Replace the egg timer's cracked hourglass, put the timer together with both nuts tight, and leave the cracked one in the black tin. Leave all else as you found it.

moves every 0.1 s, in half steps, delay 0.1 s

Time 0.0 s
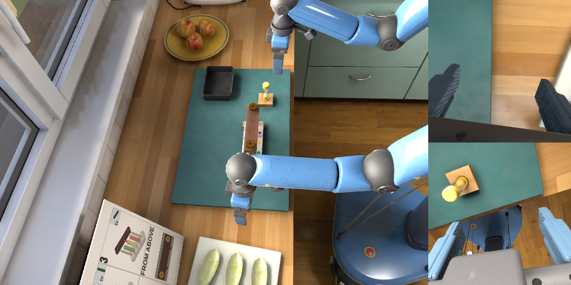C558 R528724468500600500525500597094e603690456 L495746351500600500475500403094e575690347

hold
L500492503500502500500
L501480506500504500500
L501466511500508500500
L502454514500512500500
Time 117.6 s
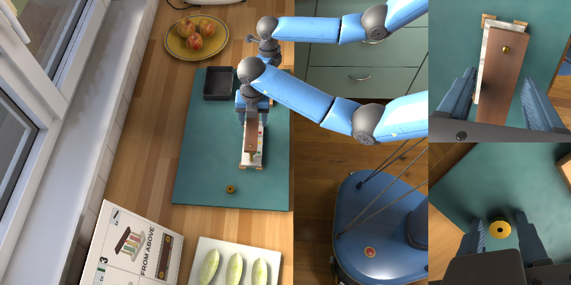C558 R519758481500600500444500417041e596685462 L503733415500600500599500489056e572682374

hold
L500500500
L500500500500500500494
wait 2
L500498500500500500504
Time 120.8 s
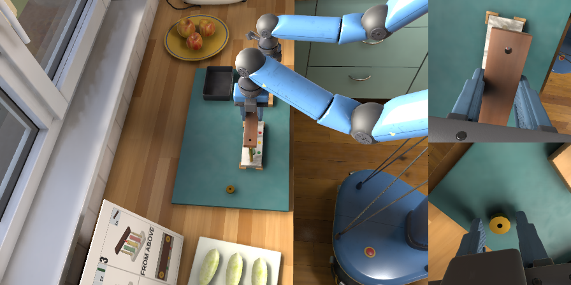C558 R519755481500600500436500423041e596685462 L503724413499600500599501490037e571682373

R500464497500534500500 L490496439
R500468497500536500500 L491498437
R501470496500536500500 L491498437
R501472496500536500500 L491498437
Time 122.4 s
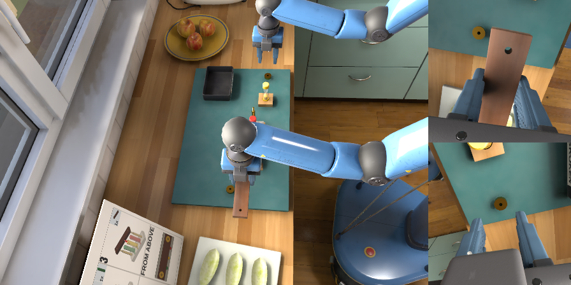C558 R519732477500600500402500521041e596685460 L494723359500600500599500490037e570687350

R497484488500534500500 L492500448
R498486486500536500500 L494500462
R497486485500536500500 L495500474
R495486484500536500500 L498498486
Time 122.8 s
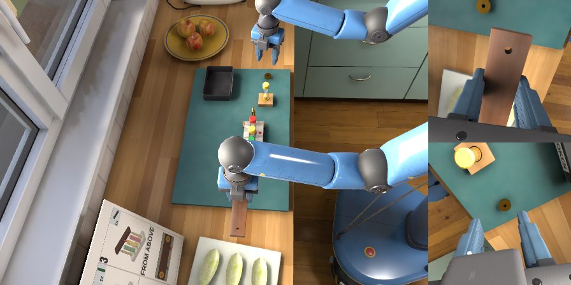C558 R518728474500600500412500547045e595685459 L492723347500600500599500490037e569686345

R495488484500536500500
R496490482500536500500
R496492479500534500500
R494494475500534500500
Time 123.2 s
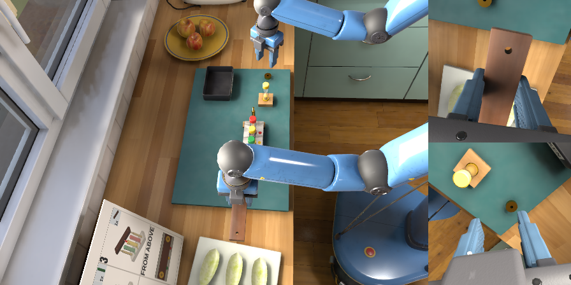C558 R517726470500600500428500569045e594684457 L492723346500600500599500489037e569686345

R494496472500536500500
R494498472500536500500
R495498471500536500500
R493500469500536500500
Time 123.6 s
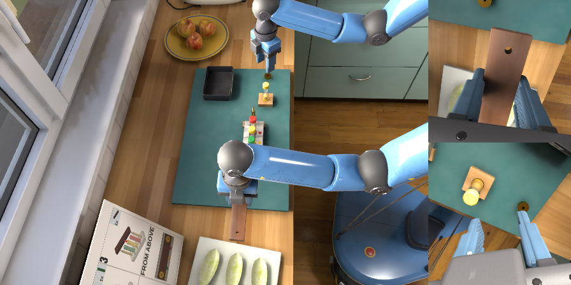C558 R516725464500600500450500586045e593684455 L492723346500600500599500489037e569686345

R493500469500536500500
R493500469499534502500
R493500469499534502500
R495500468500536500500
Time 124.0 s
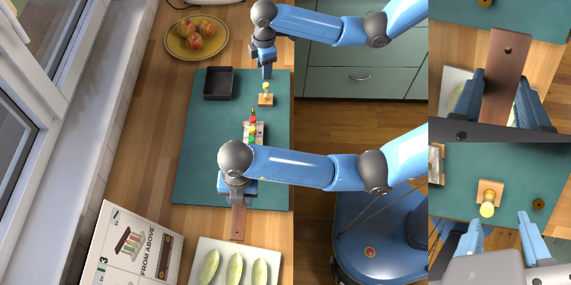C558 R514725457500600500475500597045e592683452 L492723346500600500599500489037e569686345

R495500468500536500500
R493500469500536500500
R491498470500536500500
R491500470500536500500
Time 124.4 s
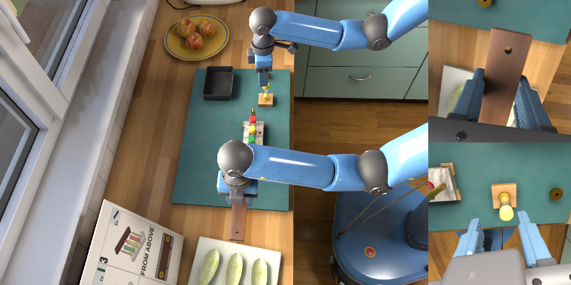C558 R513725450500600500503500600045e591683449 L492723346500600500599500489037e569686345

R493502469500536500500
R493500469499534502500
R493498469499534502500
R493500469498536499500
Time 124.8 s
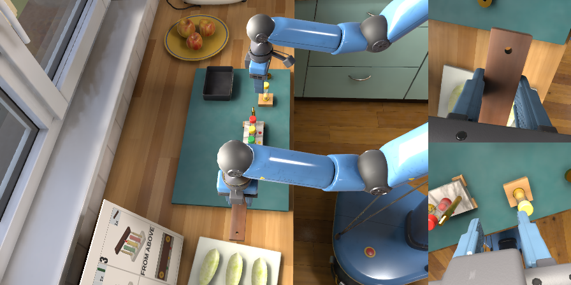C558 R511725445500600500527500596045e590681446 L492723346500600500599500489037e569686345

R492500468500536500500
R492500468500536500500
R492500468500536500500
R492500468500536500500
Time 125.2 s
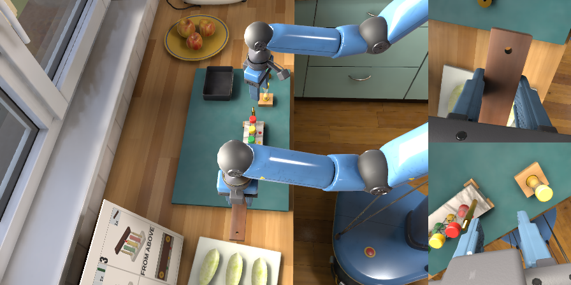C558 R509726437500600500555500583045e588680443 L492723346500600500599500489037e569686345

R493498469500534500500
R493498469499534502500
R493500469499536502500
R493500469500536500500
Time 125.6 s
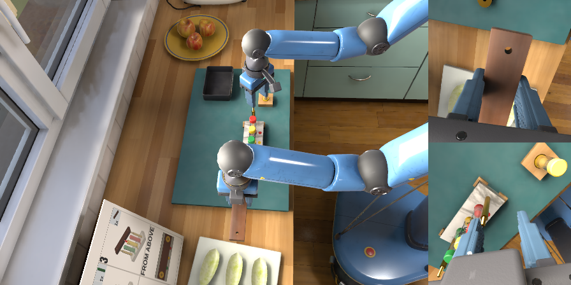C558 R507726430500600500576500566045e586678440 L492723346500600500599500489037e569686345

R493498469500536500500
R493498469500536500500
R495502471500536500500
R493500469500536500500
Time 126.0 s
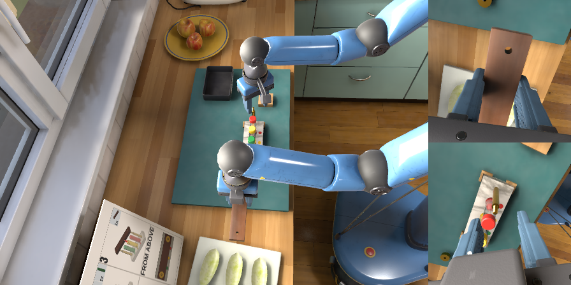C558 R506726423500600500591500542045e584675437 L492723346500600500599500489037e569686345

R492498468500534500500
R492498468500534500500
R493500469499534502500
R498500480499520502500
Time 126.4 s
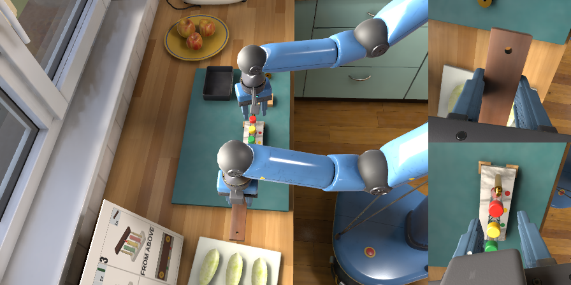C558 R504726416501600500599499516045e582672433 L492723346500600500599500489037e569686345

R501500496500506500500
hold
R502498501
R501498498500502500500
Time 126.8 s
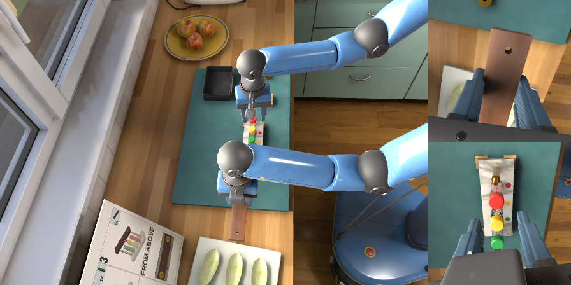C558 R504726414500600500600500506045e581671432 L492723346500600500599500489037e569686345

R497500490500512500500
R495500481500522500500
R495500481500522500500
R495500486500516500500
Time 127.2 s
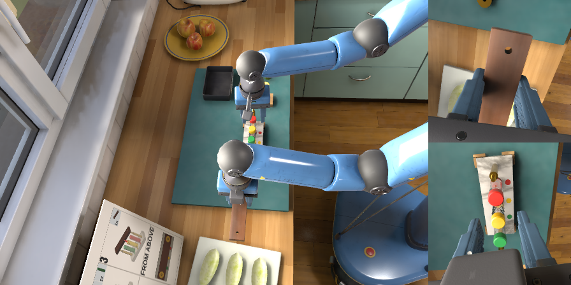C558 R503726412500600500600500500045e581670431 L492723346500600500599500489037e569686345

R498498493500508500500
hold
hold
R502500501
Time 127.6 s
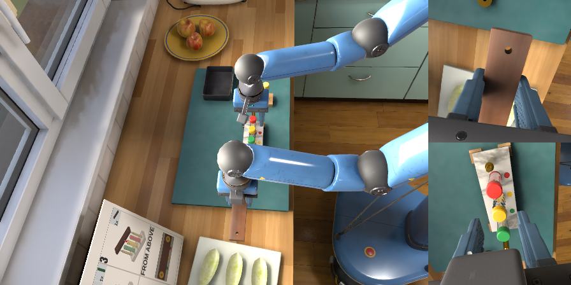C558 R503726410500600500600500490045e580669430 L492723346500600500599500489037e569686345

R500502500500500500492
R501506498
R501512498
R500520497
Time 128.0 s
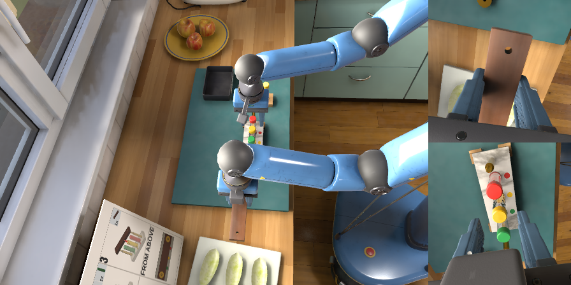C558 R503726410500600500600500490045e580669430 L492723346500600500599500489037e569686345

R500524497
R500528497
R498532499
R498530499
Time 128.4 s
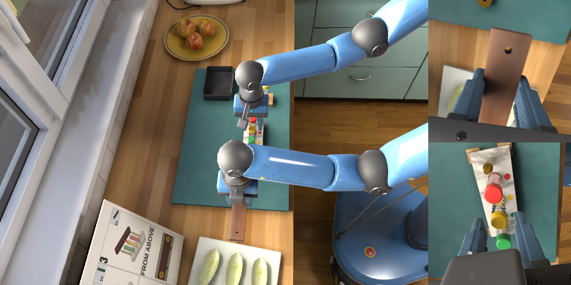C558 R503732409501600500600499490037e579668430 L492723346500600500599500489037e569686345

R500528500
R502520501
R502514501
R500508500
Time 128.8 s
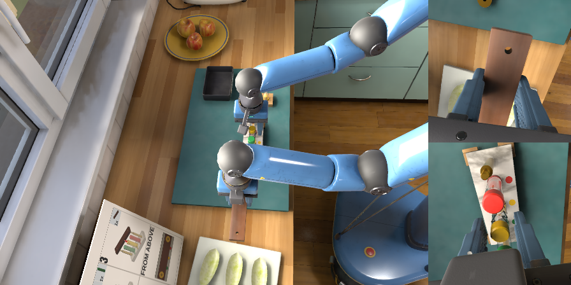C558 R502738409501600500600500490037e578667430 L492723346500600500599500489037e569686345

hold
hold
hold
R500498500500500500497
hold
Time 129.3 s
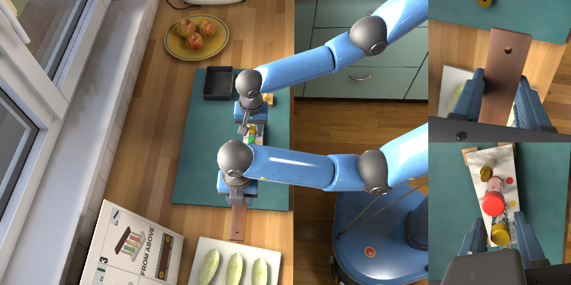C558 R502739409500600500600500490037e578666429 L492723346500600500599500489037e569686345

hold
R503500500500500500497
hold
R500500500500500500497
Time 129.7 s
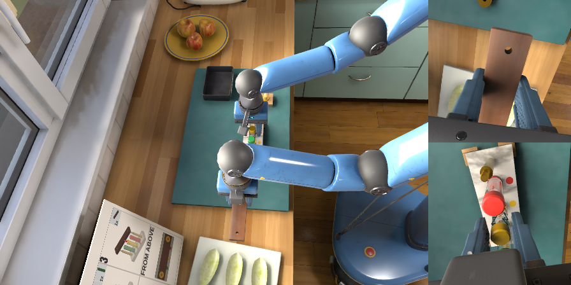C558 R502739409500600500600500490031e578666429 L492723346500600500599500489037e569686345

R500498500
R500498500499500502497
hold
R502500501500500500497
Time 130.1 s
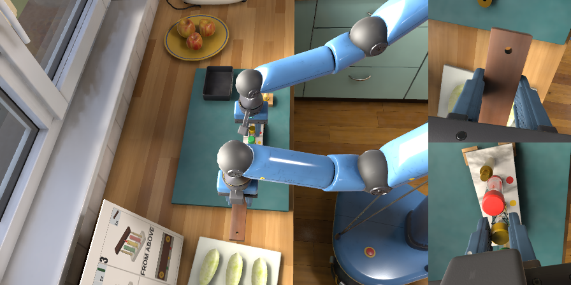C558 R502739409500600500600500490025e578667430 L492723346500600500599500489037e569686345

hold
R502500501500500500497
hold
hold
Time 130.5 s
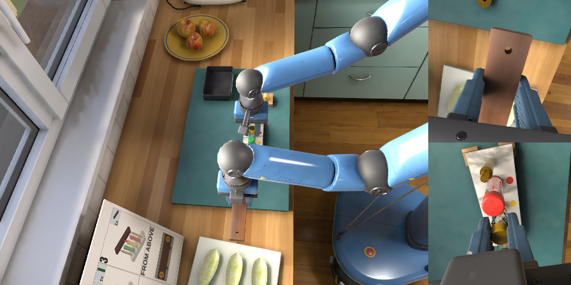C558 R502739409500600500600500490022e579667430 L492723346500600500599500489037e569686345

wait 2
R500496500500500500497
R500492500
R501486498
R503484500
R502480501
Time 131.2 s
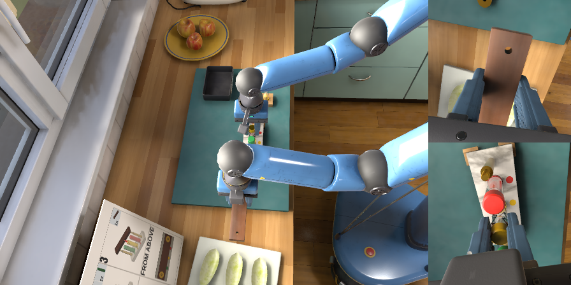C558 R502738409500600499600500490021e579668430 L492723346500600500599500489037e569686345

R502478501
R500480500
R500484500
R500486500
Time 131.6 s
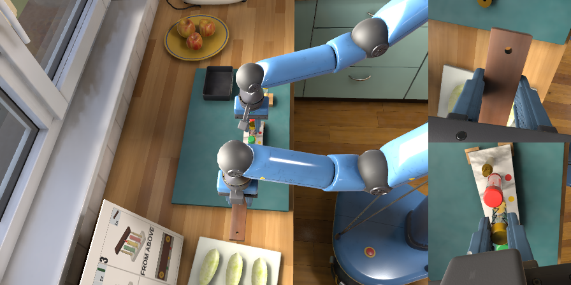C558 R503733409500600499600500490021e580669430 L492723346500600500599500489037e569686345

R500488500
hold
hold
hold
